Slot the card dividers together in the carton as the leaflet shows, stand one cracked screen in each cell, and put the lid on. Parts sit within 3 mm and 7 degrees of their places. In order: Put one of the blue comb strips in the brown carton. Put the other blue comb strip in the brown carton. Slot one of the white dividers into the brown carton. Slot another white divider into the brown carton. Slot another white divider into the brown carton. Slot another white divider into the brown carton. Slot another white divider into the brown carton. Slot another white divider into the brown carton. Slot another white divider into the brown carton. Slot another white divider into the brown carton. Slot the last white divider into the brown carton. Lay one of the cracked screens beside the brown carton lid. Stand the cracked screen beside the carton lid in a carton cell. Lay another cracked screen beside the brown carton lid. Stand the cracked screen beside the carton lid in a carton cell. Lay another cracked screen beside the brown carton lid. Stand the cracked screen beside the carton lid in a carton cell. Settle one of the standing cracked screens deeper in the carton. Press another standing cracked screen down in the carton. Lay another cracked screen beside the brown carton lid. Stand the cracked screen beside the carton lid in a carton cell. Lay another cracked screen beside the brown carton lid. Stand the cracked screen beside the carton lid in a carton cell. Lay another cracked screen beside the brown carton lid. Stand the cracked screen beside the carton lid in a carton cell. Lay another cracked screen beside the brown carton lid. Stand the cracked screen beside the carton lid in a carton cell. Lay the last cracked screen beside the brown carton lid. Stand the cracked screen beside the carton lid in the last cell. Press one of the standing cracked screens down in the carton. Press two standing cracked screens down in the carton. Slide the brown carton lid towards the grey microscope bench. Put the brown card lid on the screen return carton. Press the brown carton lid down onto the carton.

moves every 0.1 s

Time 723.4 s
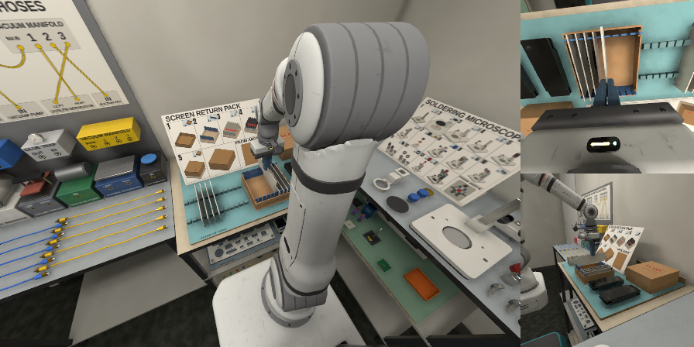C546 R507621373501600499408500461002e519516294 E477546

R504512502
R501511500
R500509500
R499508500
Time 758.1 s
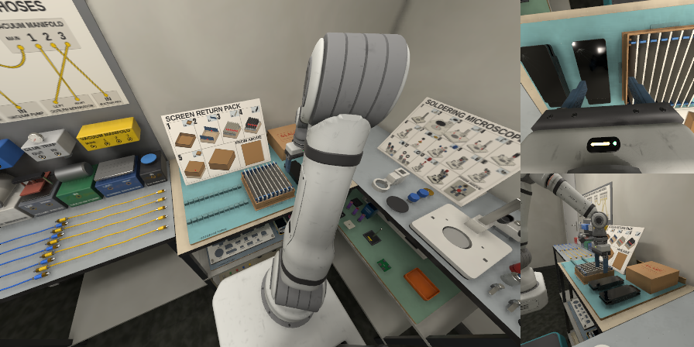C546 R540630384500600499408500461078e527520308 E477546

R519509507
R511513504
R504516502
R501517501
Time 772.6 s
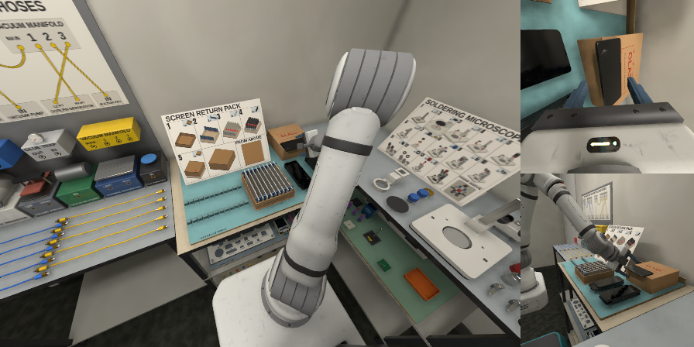C546 R546628421469563571476422558074e540526319 E477546

R502500498517500507494
R502500498517500507500
R501500499517500507494
R500501499516500507500
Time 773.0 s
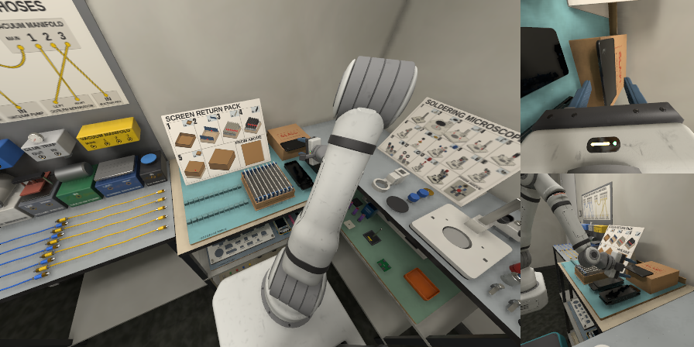C546 R547629420463538585485408535059e545529324 E477546

R500500500515500507494
R500500501514500506500
R500500502512500504494
R499501502508500503500
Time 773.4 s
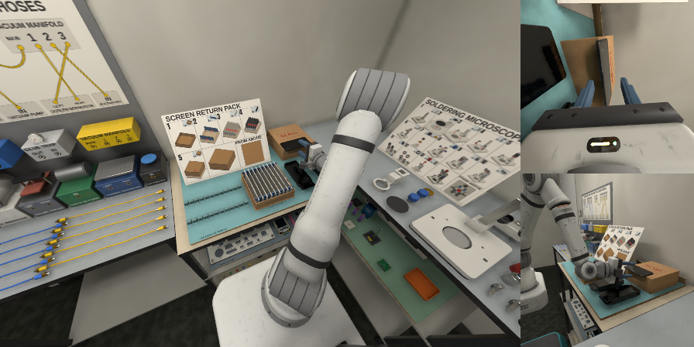C546 R547629420461518590493402517047e550535331 E477546

R498501505504500502494
R497500507
R497500506501500500494
hold
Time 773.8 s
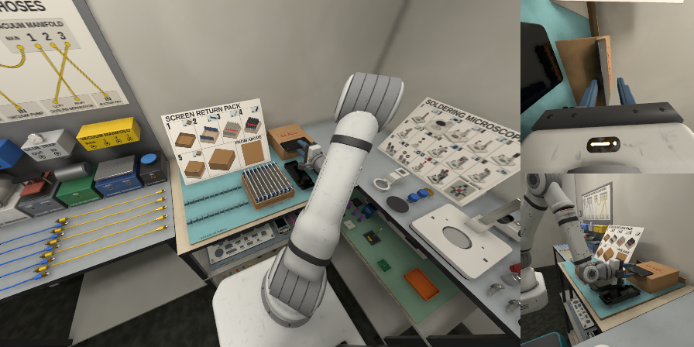C546 R546629422461514591495401513035e551537334 E477546

hold
hold
R500500500500500500494
hold
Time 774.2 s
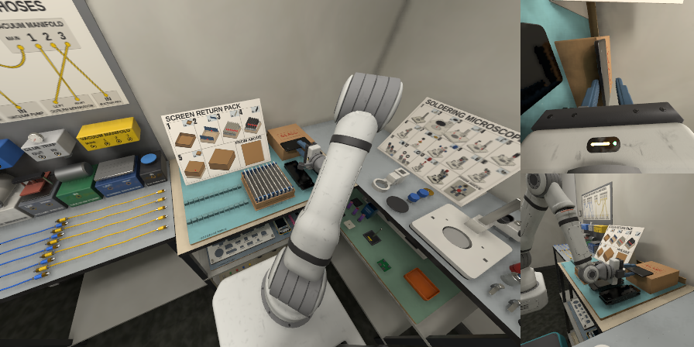C546 R546629422461513591495401512029e551538334 E477546

R500500500500500500494
hold
R500500500500500500494
hold
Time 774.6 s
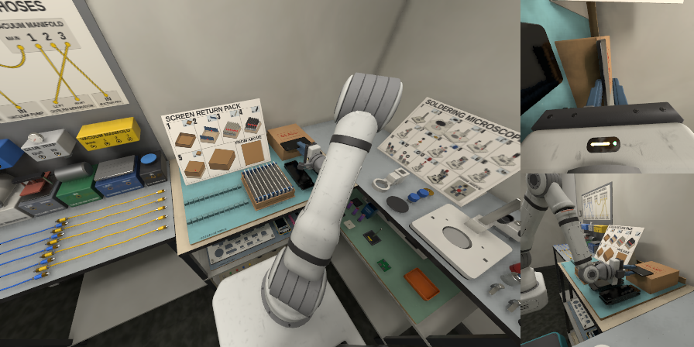C546 R546629422461513591495401512017e551538334 E477546

R500500500500500500494
hold
R500499500500500500497
hold
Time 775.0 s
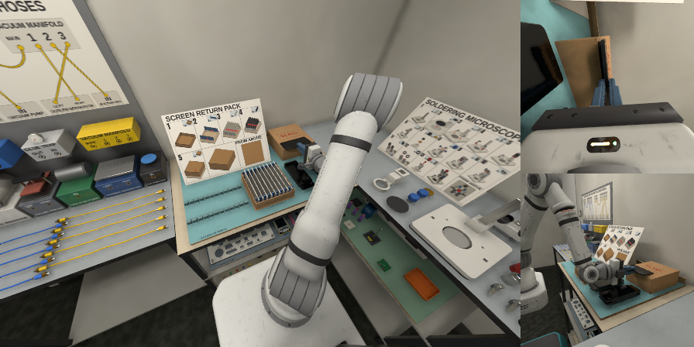C546 R546629422461513591495401512006e551538334 E477546

R500499500500500500497
hold
R500500499
R500500499500500500504
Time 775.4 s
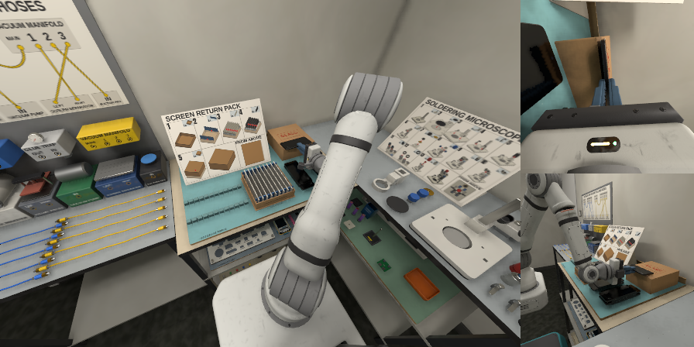C546 R546629422461514591495401512006e551537334 E477546

hold
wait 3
R500494500
R500488499500499500500
R498481496499498499500
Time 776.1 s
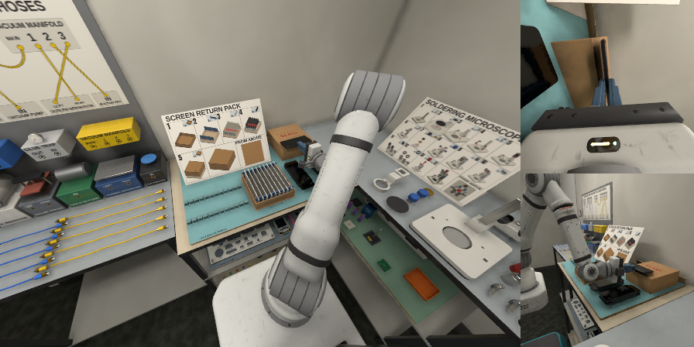C546 R546626422460514591494401513006e550536332 E477546

R496479493499497497500
R490484489497494493500
R485492487496491490500
R481496485495489488500
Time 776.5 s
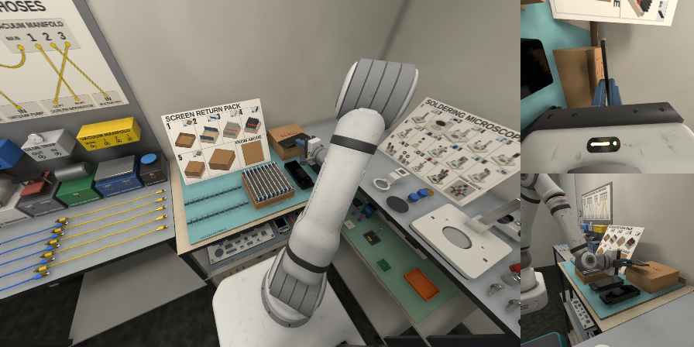C546 R541621417454523586482403516006e546530324 E477546

R479497483495488486500
R479497482494488486500
R479498482494488486500
R480498482494487486500
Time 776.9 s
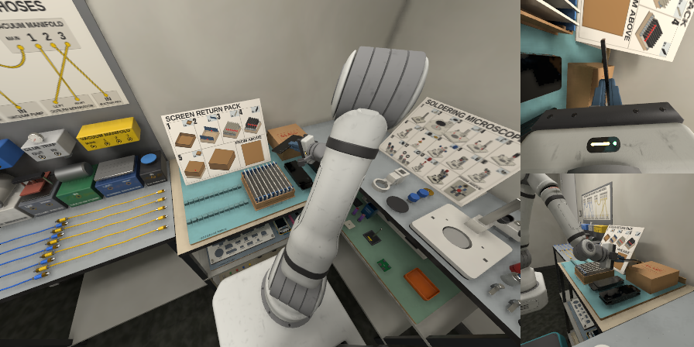C546 R534620411447537576463409519006e540524316 E477546

R480498482494487486500
R481498482494488486500
R481498481495488486500
R481497481495487486500
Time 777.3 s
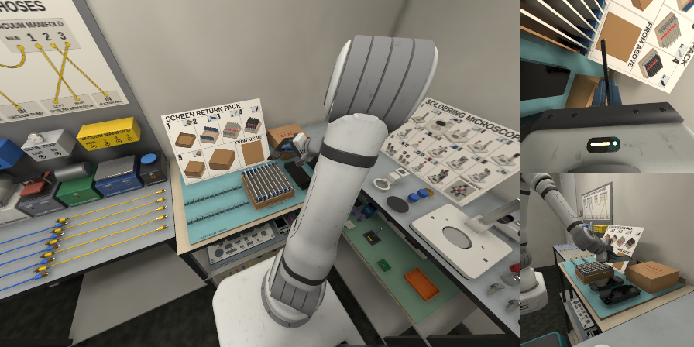C546 R526620403444554563442420517006e534520308 E477546

R481497482494487487500
R481497482494488487500
R482497481494488486500
R482497481494488486500
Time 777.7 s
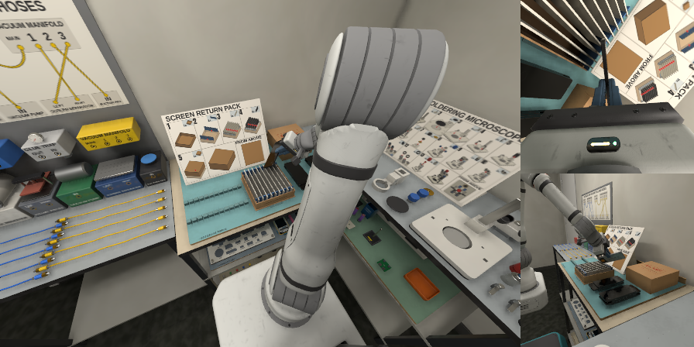C546 R517618394447571546423437510006e529518300 E477546

R482497482494488486500
R483497482494488486500
R483497481494488486500
R483497482494488487500
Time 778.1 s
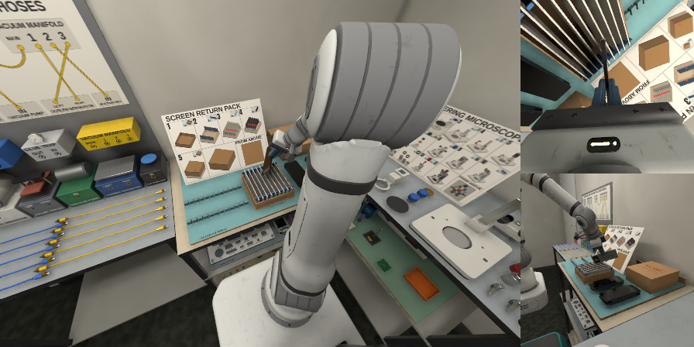C546 R511617388455583533412452502006e524516293 E477546

R483497482494487487500
R483496482494487486500
R483496482495488486500
R484496483495488486500
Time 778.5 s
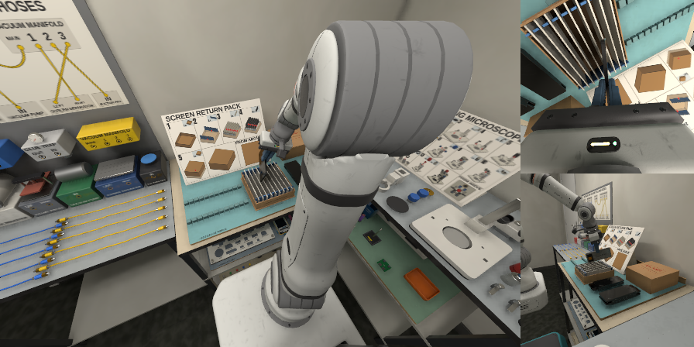C546 R504616380468593520405470489006e522515289 E477546

R484496483494488487500
R484496482494488487500
R484495482494488487500
R485495482494488487500
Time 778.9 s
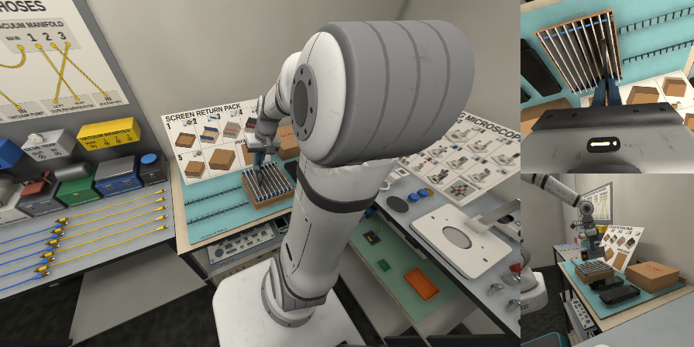C546 R498614373484598508404487474006e520515287 E477546

R486496484495489488500
R489499488496491490500
R492503490497494492500
R495510494498496495500
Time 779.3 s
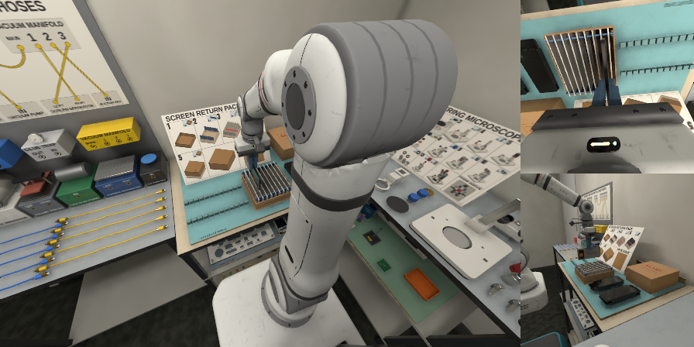C546 R493614367500600501407500462006e518515287 E477546

R497514497
R499515499
R500512500
R500507500
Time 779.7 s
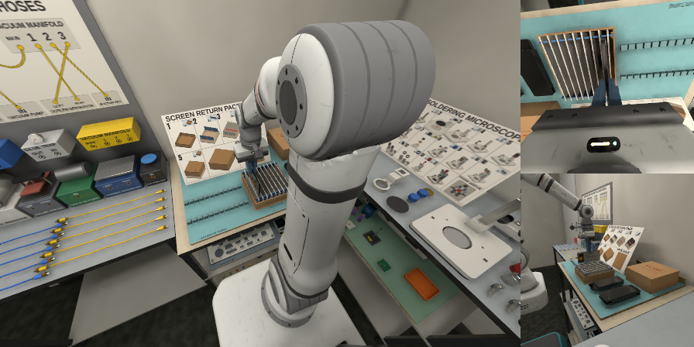C546 R492620367501600500408501461006e517516290 E477546

hold
hold
hold
R501503499
R501506499
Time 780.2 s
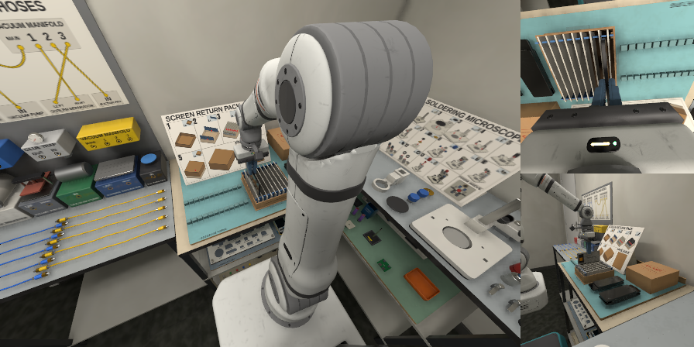C546 R492620367501600500408501461006e517516291 E477546

R500510500
R500512500
R500515500
R500517500
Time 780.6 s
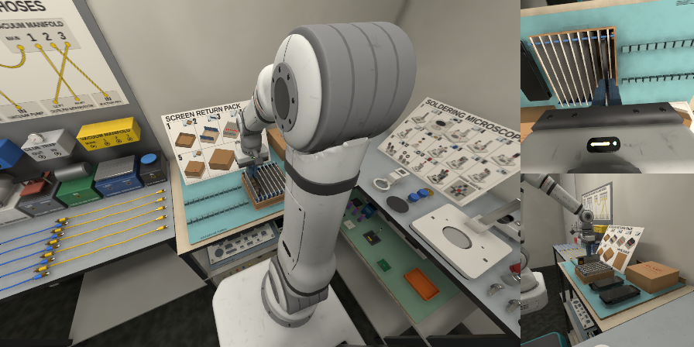C546 R492626367501600500408501461006e516516293 E477546

R500518500
R500517500
R500513500
R500510500
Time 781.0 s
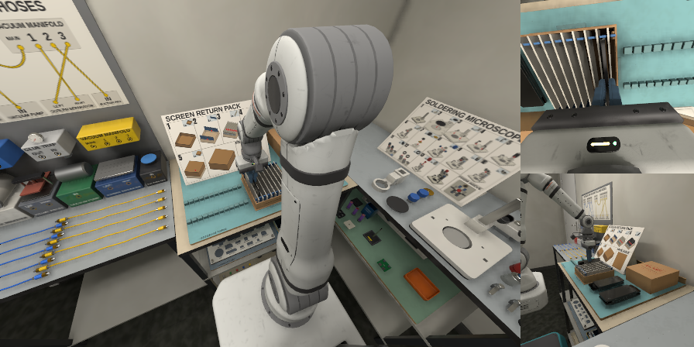C546 R492633367501600500408501461006e515517297 E477546

R500507500
R501506500
hold
hold
hold
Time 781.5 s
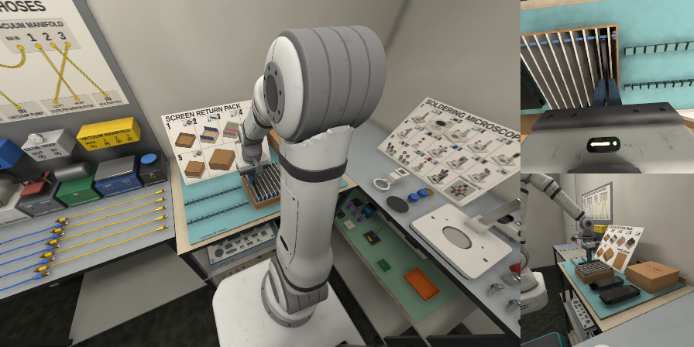C546 R493635367501600500408501461006e515517299 E477546

R500501500499500500514
R500501500499500500504
hold
hold
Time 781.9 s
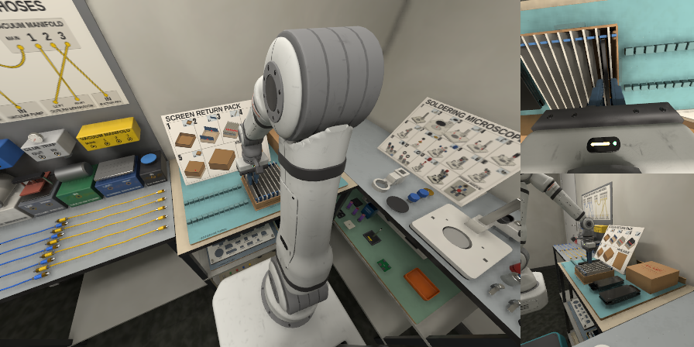C546 R493635367501600500408500461010e514518299 E477546

hold
hold
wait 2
R500495500
R500490500
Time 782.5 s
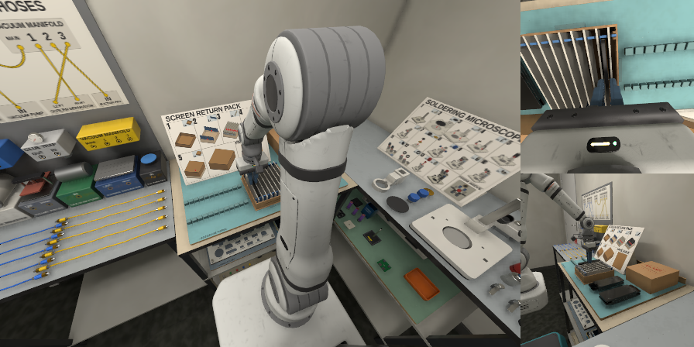C546 R493635367501600499408500461010e515517299 E477546

R500485500
R501484500
R509485504
R520488508500500500540
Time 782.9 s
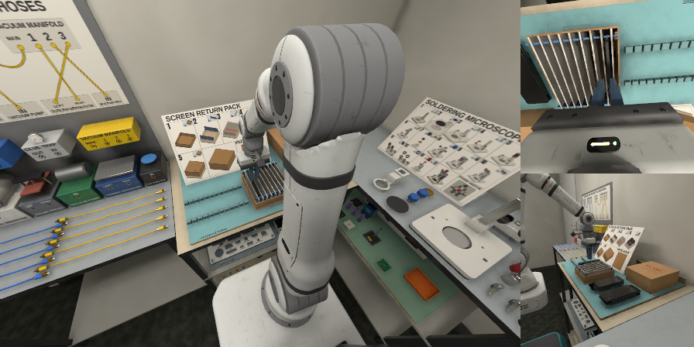C546 R495628368501600500408500461010e516517296 E477546

R533493515500500500540
R542497519500500500540
R548501523500500500540
R550501524500500499540
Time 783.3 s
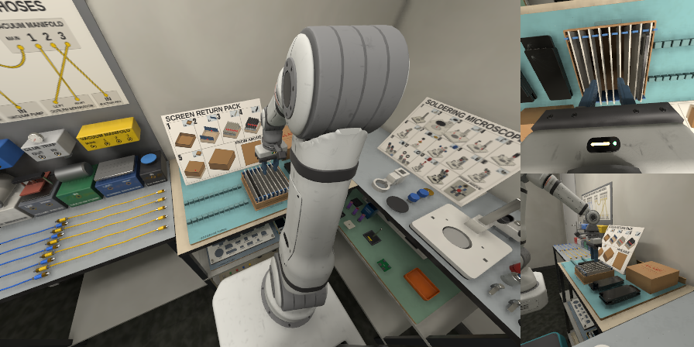C546 R512627376500600500408500461041e519517299 E477546

R551502524500500499540
R551501523501500499533
R550501523
R548501521
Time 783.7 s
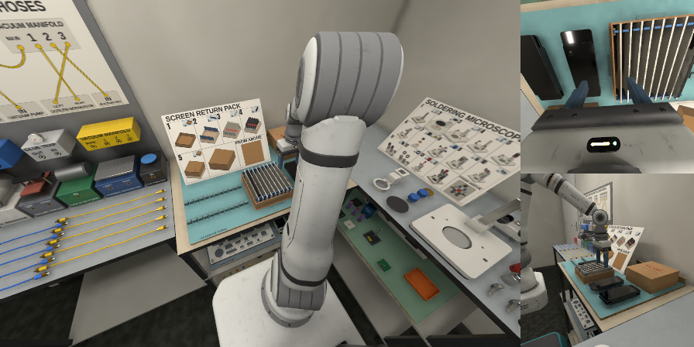C546 R530627385500600500408500461072e524519307 E477546

R540505518
R530510513
R516517508
R507522505
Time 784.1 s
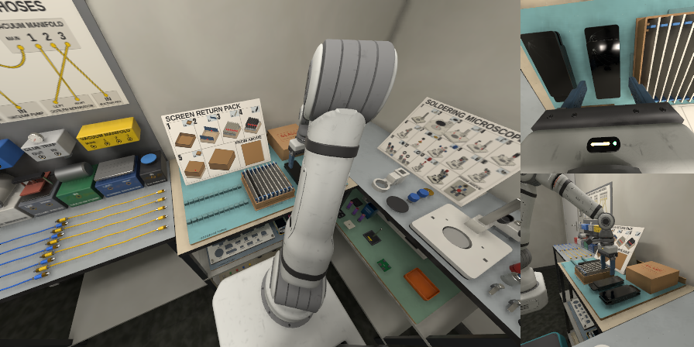C546 R543631390500600500408500461078e528522314 E477546

R502525502
R501524500
R500519499500500500500
R499515499
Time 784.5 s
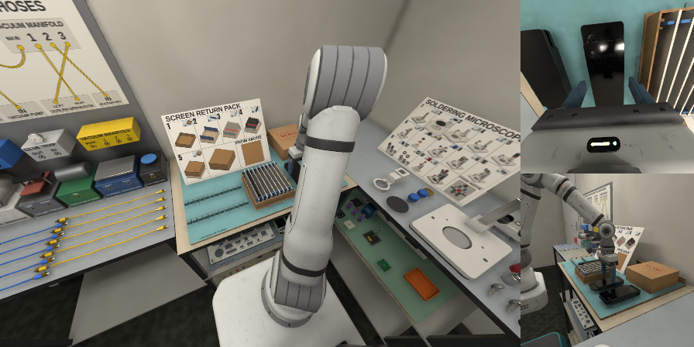C546 R543641391501600500408500461078e530524320 E477546

R500511500
R500509500
R500505500
R500502500
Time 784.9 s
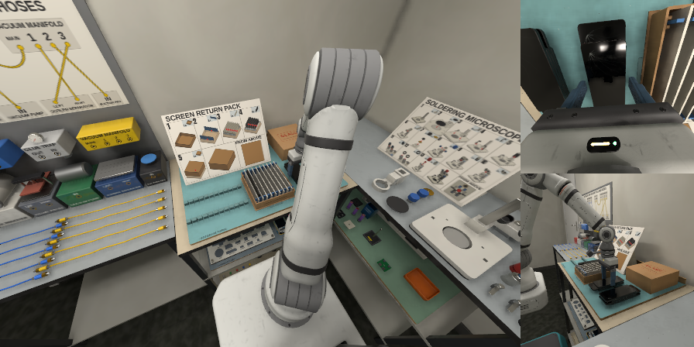C546 R543644391501600500408501461078e530526322 E477546

hold
hold
R500500500500500500494
hold
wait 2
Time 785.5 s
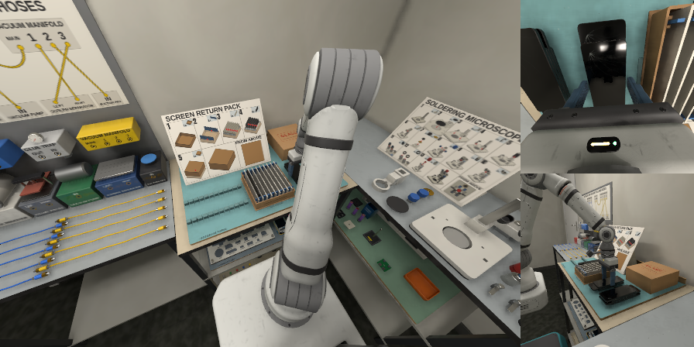C546 R543645391501600500408501461072e530526322 E477546

R500499500500500500494
hold
R500500500500500500494
R500500500
R500500500500500500494
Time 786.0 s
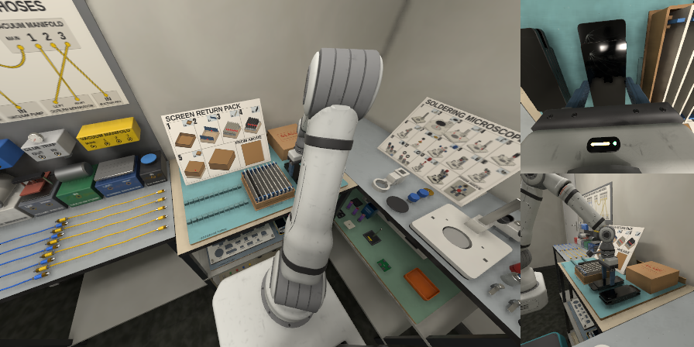C546 R543645391501600500408501461067e530526322 E477546

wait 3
R500497500
R500494500
R500491500
R500490500
